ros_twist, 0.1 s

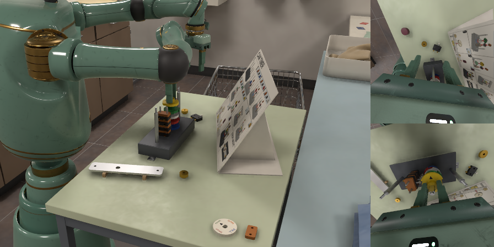R 426 -61 148, 0 0 -100, 52 86 0, 23. L 544 92 201, 0 0 -100, 56 -83 0, 56. Base. Camera 189 -1278 662, 20 87 -44, 97 -23 0

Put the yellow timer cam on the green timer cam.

right_twist: {linear: {x: 0.001, y: 0.002, z: -0.014}, angular: {x: 0.00, y: 0.00, z: 0.00}}
right_gripper: {position: 0.012}
left_twist: {linear: {x: 0.000, y: 0.000, z: 0.000}, angular: {x: 0.00, y: 0.00, z: 0.00}}
left_gripper: {position: 0.056}
cmd_vel: {linear: {x: 0.000, y: 0.000}, angular: {z: 0.00}}
